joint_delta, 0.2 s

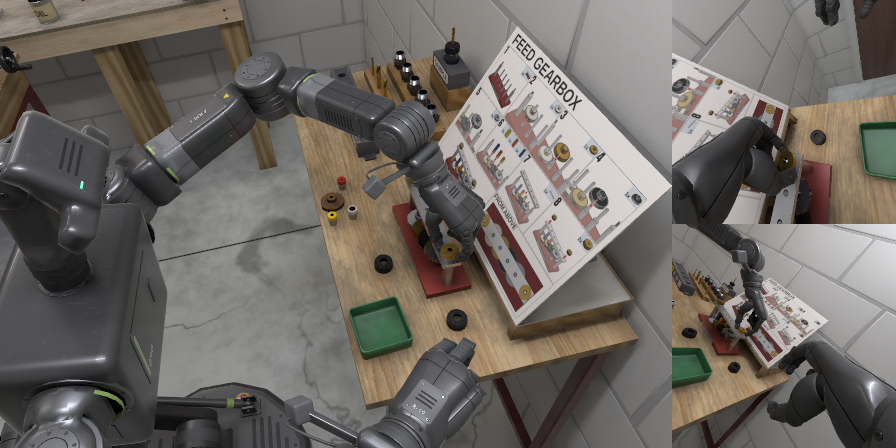R joints 88 70 -60 118 -91 42 -173, 518 -189 167, 37 34 -86, 64 58 50, 51, tips 15 14 124, 23 79 126, 6 79 125, -10 40 66, -21 39 59. L joints 116 29 -96 81 102 -58 4, 601 53 111, 0 1 -100, -66 75 0, 12, tips 15 -28 124, 15 -66 125, 7 -44 63, -10 -41 57, -21 -40 52. Torso joints 184. Base. Camera 404 -448 782, 2 67 -74, 98 -14 -10

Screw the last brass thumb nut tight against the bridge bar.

R496500498500498496499500t500501500i500501499m500499500r500500500l500500499 L432473589392609408183488t502486497i502515495m500499499r499499499l500500500 T502 B500500500
